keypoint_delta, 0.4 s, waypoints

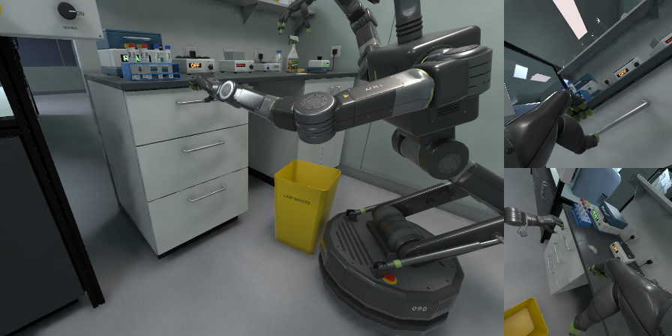R 181 -120 1143, 0 100 0, -100 0 5, 96, tips 15 -12 123, 21 106 124, 4 106 125, -13 107 122, -28 104 102. L -191 117 948, -54 55 63, 38 83 -40, 36, tips 15 -21 125, 21 -72 126, 4 -72 125, -12 -73 122, -27 -75 109. Camera 950, 0 42 91, 100 -1 0

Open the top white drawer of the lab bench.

R500500500 L469539543496493505501499501t500499499i500500499m500501500l500500500
